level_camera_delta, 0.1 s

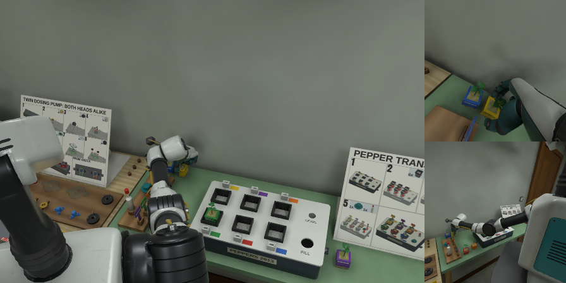R -172 955 1042, -16 99 7, 38 0 93, 50, tips 15 14 124, 23 79 125, 6 80 125, -10 40 66, -22 39 60. Base. Camera 997, -3 63 78, 100 6 0

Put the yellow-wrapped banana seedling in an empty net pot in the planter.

R500500500500500500485t500512500i500488500m500488500r500499500l500499500 B500500500
